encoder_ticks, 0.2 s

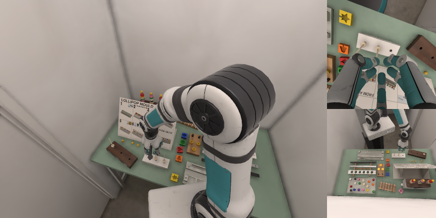R joints -29 12 133 -1 34 1, 391 185 173, 1 0 -100, 88 48 1, 24, tips 0 -20 146, 19 -6 147, 12 16 147, -12 17 147, -19 -6 146. Torso joints 780. Base. Camera 20 175 878, 69 -10 -72, -14 -99 0
1715,2187,3560,2041,2438,2062,24,0,-20,146,19,-6,147,12,16,147,-12,17,147,-19,-6,146,780,0,0,2048

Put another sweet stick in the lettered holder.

1730,2239,3578,2046,2371,2044,24,0,-20,147,19,-6,147,12,16,147,-12,17,146,-19,-6,146,780,0,0,2048
